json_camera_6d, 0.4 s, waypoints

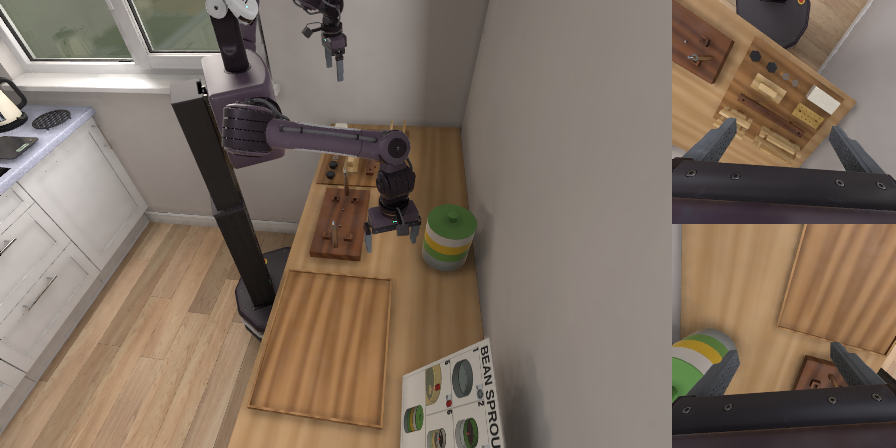R 142 48 931, 7 67 74, -98 19 -9, 107. L -5 -542 1272, 6 68 73, -33 -68 66, 110. Base. Camera 956, -7 -68 -73
{"right": {"position": [0.142, 0.048, 0.931], "rotation": [0.203, 0.712, -0.672, -0.977, 0.195, -0.089], "gripper": 0.107}, "left": {"position": [-0.005, -0.542, 1.272], "rotation": [-0.943, 0.281, -0.177, -0.326, -0.680, 0.657], "gripper": 0.110}, "base": [0.000, 0.000, 0.000]}

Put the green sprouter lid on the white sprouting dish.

{"done": true}
